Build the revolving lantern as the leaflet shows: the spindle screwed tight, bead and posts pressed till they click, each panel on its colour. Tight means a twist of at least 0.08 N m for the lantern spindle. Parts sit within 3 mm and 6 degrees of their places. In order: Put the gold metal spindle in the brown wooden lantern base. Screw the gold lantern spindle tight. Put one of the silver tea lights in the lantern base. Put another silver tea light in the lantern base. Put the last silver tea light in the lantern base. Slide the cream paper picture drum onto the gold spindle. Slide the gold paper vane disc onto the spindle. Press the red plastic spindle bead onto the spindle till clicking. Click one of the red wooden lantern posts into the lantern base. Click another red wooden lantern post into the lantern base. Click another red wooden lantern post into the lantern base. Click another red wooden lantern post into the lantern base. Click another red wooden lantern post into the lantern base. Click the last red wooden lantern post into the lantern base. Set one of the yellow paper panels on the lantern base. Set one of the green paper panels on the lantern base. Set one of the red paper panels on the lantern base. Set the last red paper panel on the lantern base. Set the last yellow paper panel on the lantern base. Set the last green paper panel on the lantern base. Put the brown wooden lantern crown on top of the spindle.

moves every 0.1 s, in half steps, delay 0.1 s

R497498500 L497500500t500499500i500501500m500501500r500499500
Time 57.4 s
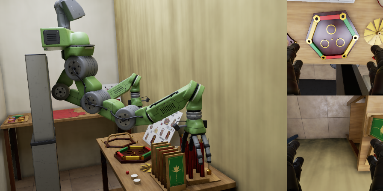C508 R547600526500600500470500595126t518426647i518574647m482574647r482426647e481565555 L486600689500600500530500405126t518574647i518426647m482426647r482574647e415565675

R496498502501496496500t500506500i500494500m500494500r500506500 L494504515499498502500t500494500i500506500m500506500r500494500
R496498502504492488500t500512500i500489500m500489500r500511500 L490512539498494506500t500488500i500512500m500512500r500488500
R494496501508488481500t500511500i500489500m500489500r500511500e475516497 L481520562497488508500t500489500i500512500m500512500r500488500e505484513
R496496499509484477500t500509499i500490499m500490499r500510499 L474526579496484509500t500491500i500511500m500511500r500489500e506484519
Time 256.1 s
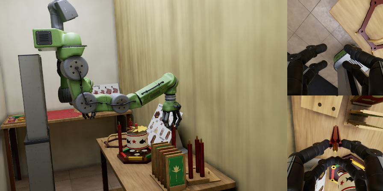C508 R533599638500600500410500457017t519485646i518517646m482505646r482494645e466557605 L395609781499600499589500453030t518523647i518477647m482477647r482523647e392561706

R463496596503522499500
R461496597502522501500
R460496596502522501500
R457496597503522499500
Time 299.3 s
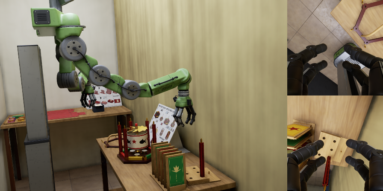C508 R555594626500600500591500542040t518472647i518528647m482528646r482472646e482541601 L395588781499600499589500453030t518523647i518477647m482477647r482523647e392539706

R530502394498556499500
R526504396500556500500
R521510396500556500500
R519512396498554499500
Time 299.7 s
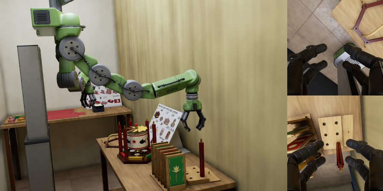C508 R561596603500600500600500501040t518472647i518528647m482528646r482472646e486540590 L395588781499600499589500453030t518523647i518477647m482477647r482523647e392539706

R514516410500546500500
R511516428500536500500
R508524457498520499500
R504530481500508497500
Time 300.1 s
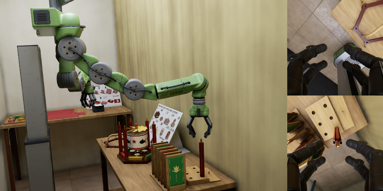C508 R565599586499600500595501470040t518472647i518528647m482528646r482472646e488538584 L395587781499600499589500453030t518523647i518477647m482477647r482523647e392539706

R498524496
R498512499
hold
hold
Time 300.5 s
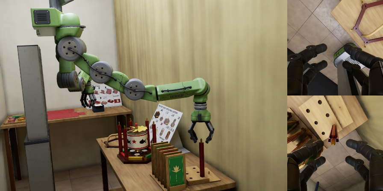C508 R565604585500600500595500468040t518472647i518528647m482528646r482472646e488538583 L395588781499600499589500453030t518523647i518477647m482477647r482523647e392539706

hold
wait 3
R497498501
hold
R496498499
